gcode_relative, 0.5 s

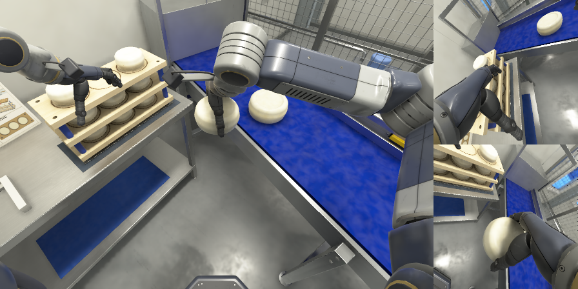R 495 3 336, -4 -1 -100, 98 18 -4, 96, tips 16 -13 122, 22 112 121, 4 108 125, -12 103 123, -28 102 104. L 538 304 336, 0 0 -100, -96 29 0, 96, tips 16 30 112, 21 -123 112, 4 -124 113, -12 -125 110, -29 -120 90. Base. Head 0 52. Camera 112 3 704, 62 0 -79, 0 -100 0

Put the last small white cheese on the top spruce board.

T1 G91 G1 X0.0 Y0.0 Z0.0 A0.0 B0.0 C0.0 S93.4
M100 (base) 14.5 66.9 5.9
